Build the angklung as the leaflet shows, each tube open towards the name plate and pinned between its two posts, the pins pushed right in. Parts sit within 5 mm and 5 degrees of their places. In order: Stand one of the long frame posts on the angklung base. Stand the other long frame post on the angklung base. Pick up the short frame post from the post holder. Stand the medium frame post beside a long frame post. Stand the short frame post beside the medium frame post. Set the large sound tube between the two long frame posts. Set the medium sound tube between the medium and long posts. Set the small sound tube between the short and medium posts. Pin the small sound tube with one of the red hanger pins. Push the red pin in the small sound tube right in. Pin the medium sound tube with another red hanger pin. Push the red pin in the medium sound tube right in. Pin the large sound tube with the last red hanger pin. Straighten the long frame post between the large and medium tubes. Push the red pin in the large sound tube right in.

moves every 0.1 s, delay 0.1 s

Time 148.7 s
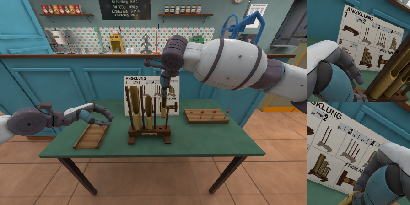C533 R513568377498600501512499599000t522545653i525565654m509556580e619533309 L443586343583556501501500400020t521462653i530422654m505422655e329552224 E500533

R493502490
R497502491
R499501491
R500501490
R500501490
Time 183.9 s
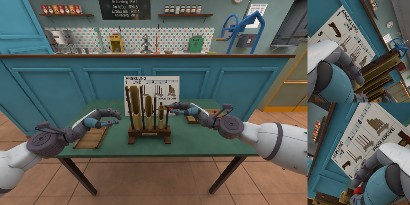C533 R525581357400499502501518598014t522541653i534575655m509576654e661568253 L456579338600501502502500400020t521462653i530422654m505422655e337586217 E500533

R508500500
R507500500
R506500500
hold
R502501500
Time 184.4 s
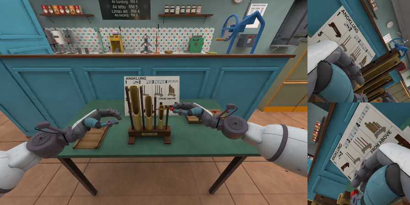C533 R529580357400499502501518598014t522541653i534575655m509576654e662570249 L456579338600501502502500400020t521462653i530422654m505422655e337586217 E500533

hold
R500500500
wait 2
Rt500502500i500498500m500498500
Rt500505500i500495500m500495500
Ri500495500
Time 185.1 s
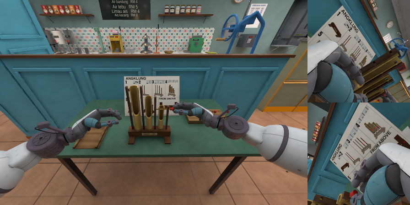C533 R529581357400499502501518598012t522542653i534574655m509575654e662571249 L456579338600501502502500400020t521462653i530422654m505422655e337586217 E500533

Rt500505500i500494500m500495500
Rt500504500i500494500m500495500
Rt500504500i500494500m500495500
Rt500504500m500495500
Rt500503499i500497499m500498499
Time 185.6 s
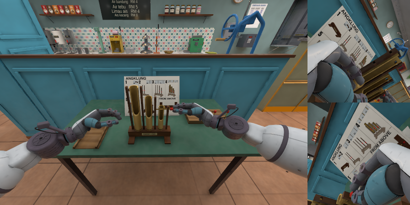C533 R529581357400499502501518598000t522549653i534565655m509567655e662571249 L456579338600501502502500400020t521462653i530422654m505422655e337586217 E500533

Rt500506498i499496499m499497499
Rt501510497i499495498m499495498
Rt500508498i499496499m499496499
Rt500503500i500499499m500499500
R499500500t500502500
R498499499t500501500
R497499499i499499500
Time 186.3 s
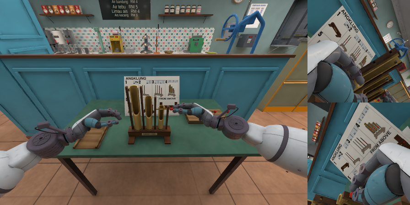C533 R529581357400499502501518598000t521551653i534564655m509564654e662571249 L456579338600501502502500400020t521462653i530422654m505422655e337586217 E500533

R497499500
R498500500
R498500500i500499499
R498500500
R498500500
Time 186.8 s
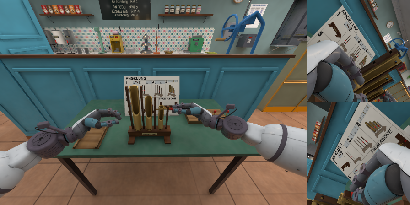C533 R528580357400499502501518598000t521551653i533564655m509564654e662569250 L456579338600501502502500400020t521462653i530422654m505422655e337586217 E500533

Rt501504498i499497499m500498499
R499500501t501507498i499496499m500497499
R499500501t501508497m500496498
R499500500t501509497i499495498
Rt501507498i499497499
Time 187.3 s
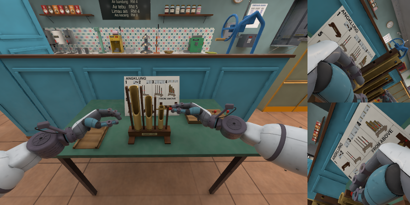C533 R527580357400499502501518598000t522552653i534564655m509564654e662569251 L456579338600501502502500400020t521462653i530422654m505422655e337586218 E500533

R499499500i499496499
R499500500t501507498
Rt500506498i499497499m499498499
Rt500504499i499498499
hold
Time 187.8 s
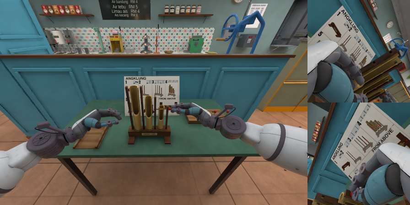C533 R526580357400499502501518598000t521552653i534564655m509564654e662569251 L456579338600501502502500400020t521462653i530422654m505422655e337586217 E500533

Rt501505498i499497499
Rm500498499
hold
Rt501508497i499496498m500497498
Rm500496498
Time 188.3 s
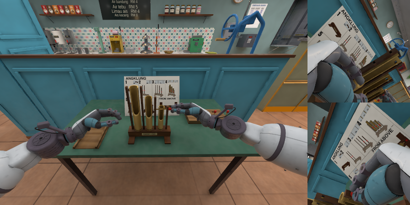C533 R526580357400499502501518598000t521552653i533564655m509564654e662569251 L456579338600501502502500400020t521462653i530422654m505422655e337586217 E500533

Rt501506498m500497499
Rt500502500i500499500m500499500
hold
R499500500
R498500500t500502499m500499499
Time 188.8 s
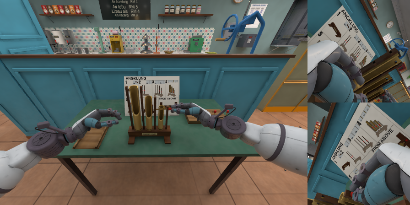C533 R526580357400499502501518598000t521552653i534564655m509564654e662569251 L456579338600501502502500400020t521462653i530422654m505422655e337586217 E500533

R498500500t500501500
Rt501505498i499495499m500498499
hold
hold
Rt500504499
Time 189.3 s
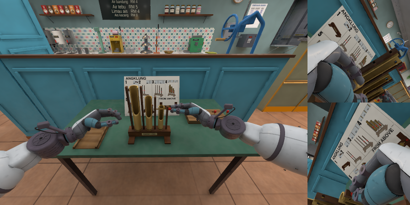C533 R526580357400499502501518598000t521551653i534563655m509564654e662568252 L456579338600501502502500400020t521462653i530422654m505422655e337586218 E500533

hold
hold
Rt501506498
R499500500
Rm500498499
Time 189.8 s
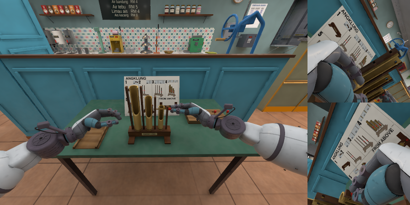C533 R526580357400499502501518598000t521551653i534563655m509564654e661568252 L456579338600501502502500400020t521462653i530422654m505422655e337586217 E500533

hold
R500500500
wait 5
R501500500
R503501500t500501500i501504501m500502500
R507501500t500491500i500510500m500511500
R510500500t500485501i502517501m500514501
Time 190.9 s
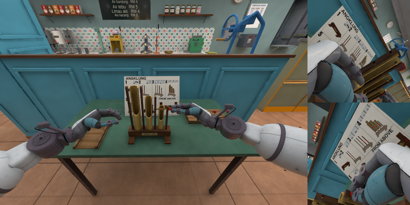C533 R527581357400499502501518598000t521551653i534564655m509565654e662569251 L456579338600501502502500400020t521462653i530422654m505422655e337586217 E500533

R514499501500500497500t500485500i500514499m500514500
R518499502500499494500i500510499
R521496504501499491500i499503499
R524496505501498487500e508474493
R525495507502498484500
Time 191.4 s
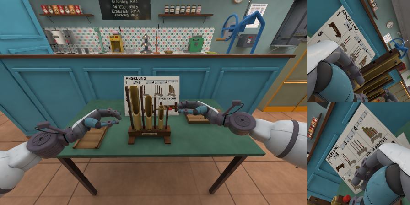C533 R536580358400509501502517599024t521536653i534580654m509580654e664564247 L456579338600501502502500400020t521462653i530422654m505422655e337586217 E500533

R526498509501498483500
R526498511501498482500
R527500512501499482500
R526501512502499482500
R525503512502498482500
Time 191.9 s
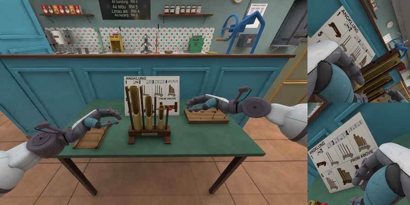C533 R551581363408540498504513599024t521536653i534580655m509580654e667553245 L456579338600500502502500400020t521462653i530422654m505422655e337586217 E500533

R524504512501498482500
R524504511501498482500
R523503510501498482500
R523501511502498482500
R524501511502498482500
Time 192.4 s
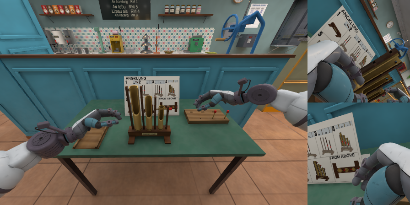C533 R565584369427568497504509599024t521536653i534580655m509580654e666549247 L456579338600501502502500400020t521462653i530422654m505422655e337586218 E500533

R525502511501499482500
R524504511501499482500
R523505511502498482500
R522506512502498481500
R522506512501498481500
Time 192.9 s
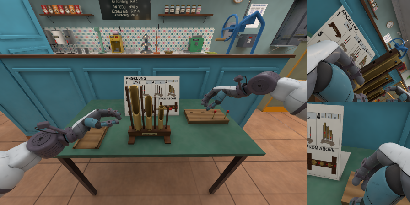C533 R579587376453588497503505600024t521536653i534580655m509580654e665548252 L456579338600501502502500400020t521462653i530422654m505422655e337586217 E500533

R523506511501498482500
R523505510502498482500
R522505510502498483500e497494508
R521506510501499484500
R518507509501499487500
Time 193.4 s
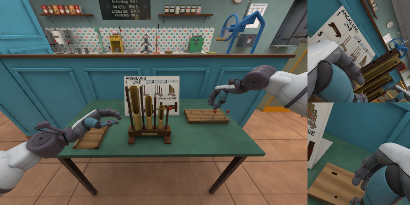C533 R593590382483599499501501600024t521536653i534580655m509580654e663546257 L456579338600501502502500400020t521462653i530422654m505422655e337586218 E500533

R514509507501499490500
R513510506501499493500
R511511505500500495500
R509511503500500497500
R506510502
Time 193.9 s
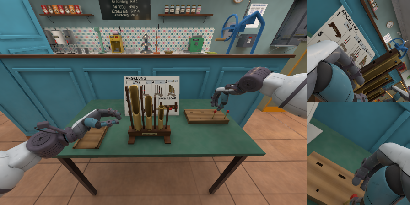C533 R601595385498600499500501600024t521536653i534580655m509580654e661546260 L456579338600501502502500400020t521462653i530422654m505422655e337586218 E500533

R504507501500500499500
R503503500500500499500
R501501500
hold
hold
hold
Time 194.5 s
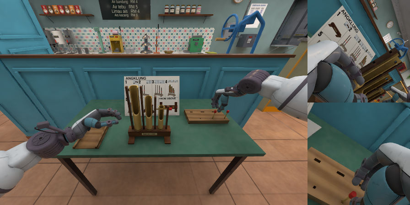C533 R603598386499600500499500600024t521536653i534580655m509580654e661547260 L456579338600501502502500400020t521462653i530422654m505422655e337586217 E500533

hold
R500501500
R500503500
R501505500
R501506500
R500506500
R499506500
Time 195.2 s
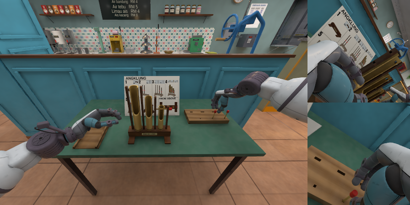C533 R603600386499600500499500600024t521536653i534580655m509580654e661547260 L456579338600501502502500400020t521462653i530422654m505422655e337586217 E500533

R499507500
R500507501
R500506501
R500505500
R499505500
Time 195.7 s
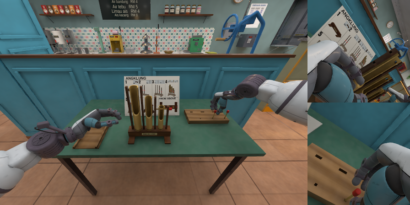C533 R603603386499600500499500600024t521536653i534580655m509580654e661549260 L456579338600501502502500400020t521462653i530422654m505422655e337586217 E500533

R500504500
R500503500
hold
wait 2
Rt500504500i500497500m500497500
R501501500t500505500i500495500m500496500
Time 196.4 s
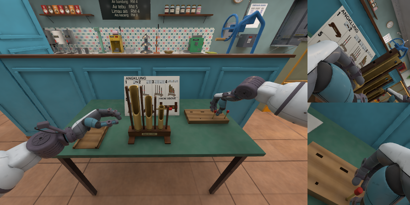C533 R603605386499600500499500600024t521536653i534580655m509580654e661549260 L456579338600501502502500400020t521462653i530422654m505422655e337586217 E500533

Rt500505500i500495500m500496500
Rt500504500i500495500m500496500
Rt500504500i500495500m500496500
Rt500504500i500495500m500496500
Rt500504500i500495500m500496500
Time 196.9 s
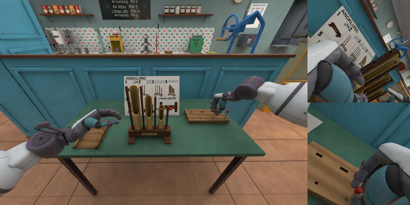C533 R603605386499600500499500600010t522543653i534572655m509574654e661549260 L456579338600501502502500400020t521462653i530422654m505422655e337586217 E500533

Rt500504500i500495500m500496500
Rt500499500i500494500m500495500
Rt500502499i499499499m500500499
Rt500506498i499498499m500499499
Rt501512496i499498498m499498498
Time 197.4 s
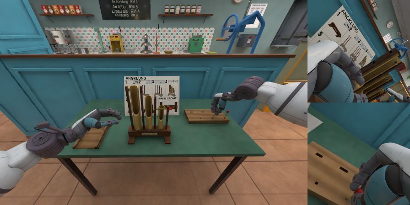C533 R603605386499600500499500600005t522543653i534567655m509571654e661549260 L456579338600501502502500400020t521462653i530422654m505422655e337586217 E500533

hold
Ri499495498m499495498
hold
Rt500508498
hold
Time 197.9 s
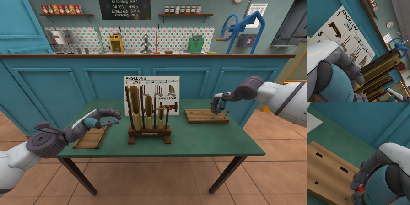C533 R603605386499600500499500600002t522547652i534568654m508570654e661549260 L456579338600501502502500400020t521462653i530422654m505422655e337586217 E500533

hold
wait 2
R500498500
R500497500
R501494500
R501492499
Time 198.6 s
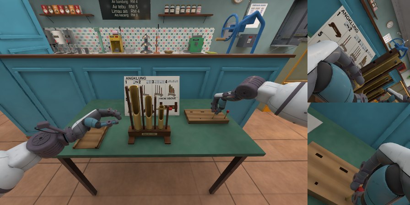C533 R603604386499600500499500600002t521547652i534568654m508570654e661549260 L456579338600501502502500400020t521462653i530422654m505422655e337586217 E500533

R500490500e501493499
R500489500
R500488500
R500489500
R500488500
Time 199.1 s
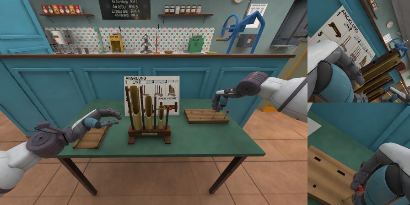C533 R603599386499600500499500600002t521547652i534568654m508570654e662547260 L456579338600501502502500400020t521462653i530422654m505422655e337586217 E500533

R500486499500500502500
R498482497500500504500
R496480496499501506500
R490479494499501510500
R485480493499501513500
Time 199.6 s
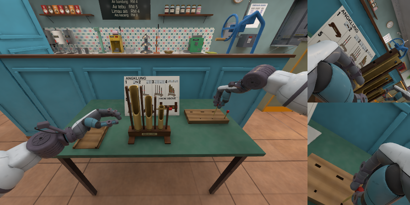C533 R602591385494600499500501600002t521547652i534568654m508570654e662545259 L456579338600501502502500400020t521462653i530422654m505422655e337586218 E500533

R481484492498501515500
R478486491498501517500
R476489490498501518500
R477491489498501518500e504499490
R476492489498502518500
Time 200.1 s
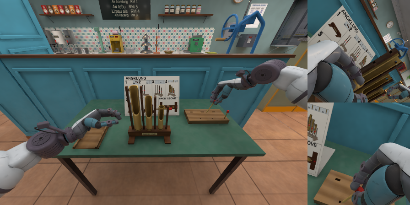C533 R590581380466594497501504600002t521547652i534568654m508570654e664545255 L456579338600501502502500400020t521462653i530422654m505422655e337586217 E500533

R475491489498502518500
R475493490498501519500
R476493491498501519500
R476493491498502519500
R475493490498502518500
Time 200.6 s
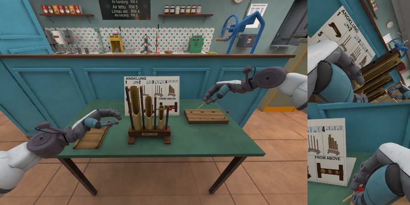C533 R575577374437578495502508600002t521547652i534568654m508570654e665547250 L456580338600501502502500400020t521462653i530422654m505422655e337586217 E500533

R473493489498501518500
R472492489498501519500
R473493489498502518500
R474492489499502518500e502503494
R474492489499501518500e501503496
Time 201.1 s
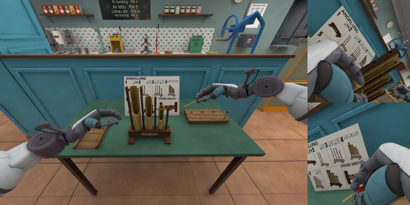C533 R558571368413550495502513599002t521547652i534568654m508570654e666550247 L456580338600501502502500400020t521462653i530422654m505422655e337586217 E500533

R473493490498501518500
R473493491498501518500
R475494491498501516500
R478497491499501513500
R480499492499501511500
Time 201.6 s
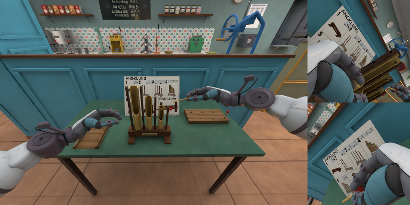C533 R545566363403523496499516599002t521547652i534568654m508570654e666554247 L456580338600501502502500400020t521462653i530422654m505422655e337586217 E500533

R482501492499501508500
R484502494499501506500
R485502494500500506500
R486502494500500505500
R488502494499501505500
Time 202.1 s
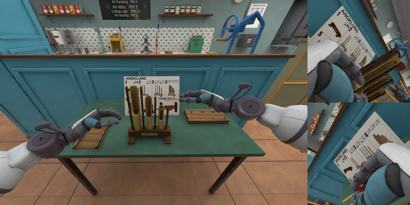C533 R535565359400508497498517598002t521547652i534568654m508570654e665558248 L456580338600501502502500400020t521462653i530422654m505422655e337586218 E500533

R490501495500501504500
R493502497500500503500
R495501499
hold
hold
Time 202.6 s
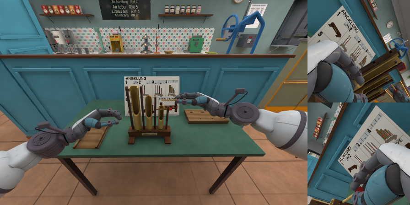C533 R531566357400502498498518598002t521547652i534568654m508570654e664561250 L456580338600501502502500400020t521462653i530422654m505422655e337586217 E500533

hold
R499501499
hold
R497501500
R496501501500501500500
R494501501
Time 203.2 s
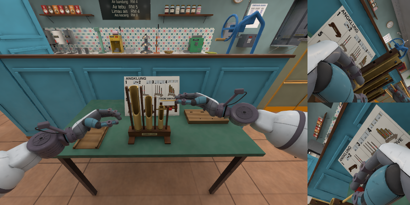C533 R530566357400502498498518598002t521547652i534568654m508570654e664560250 L456580338600501502502500400020t521462653i530422654m505422655e337586218 E500533

R494500500500501500500
R494500500500502499500
R496500500
R497500500
hold
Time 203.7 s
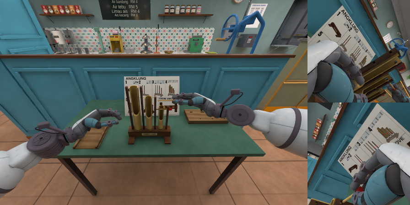C533 R527566357400502500501517598002t521547652i534568654m508570654e664552254 L456580338600500502502500400020t521462653i530422654m505422655e337586218 E500533

hold
hold
hold
hold
R499500500
hold
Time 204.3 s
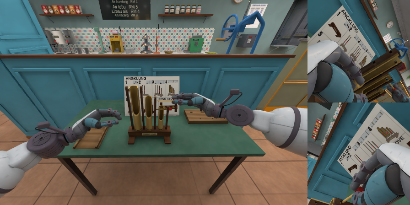C533 R527567357400503500501518598002t521547652i534568654m508570654e664551254 L456580338600501502502500400020t521462653i530422654m505422655e337586218 E500533

R498499500
hold
R498498501
hold
R498499501
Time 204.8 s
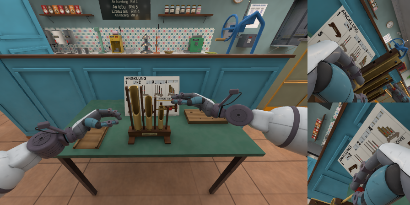C533 R526566357400503500501518598002t521547652i534568654m508570654e663549255 L456580338600501502502500400020t521462653i530422654m505422655e337586218 E500533

R498501500
R498501500
R498501500
R498500500
R498499500
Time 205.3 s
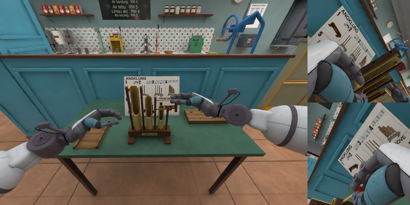C533 R525567357400503500501518598002t521547652i534568654m508570654e663548256 L456580338600501502502500400020t521462653i530422654m505422655e337586217 E500533

R497500500
R496501500
R496500500
R496500500
R496500500
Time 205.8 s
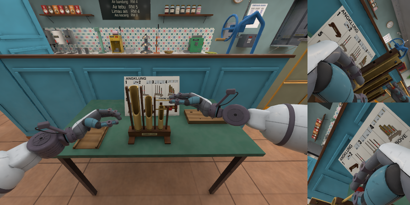C533 R523566357400503500501518598002t521547652i534568654m508570654e662545258 L456580338600501502502500400020t521462653i530422654m505422655e337586217 E500533

R496500500
R496499500
R497500500
R497499500
R497500500
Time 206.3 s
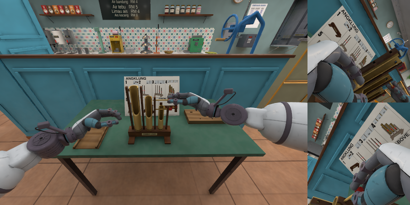C533 R521566357400503500501518598002t521547652i534568654m508570654e661542261 L456580338600501502502500400020t521462653i530422654m505422655e337586217 E500533

R497500500
R496501500
R496501500
R497500500
R497499500
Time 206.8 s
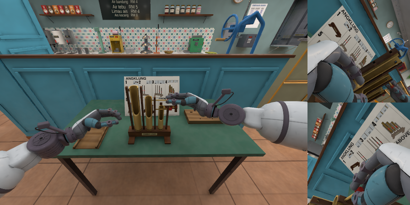C533 R519567357400503500501518598002t521547652i534568654m508570654e660540263 L456580338600501502502500400020t521462653i530422654m505422655e337586217 E500533

R496500500
R496500500
R496500500
R496500500
R496500500
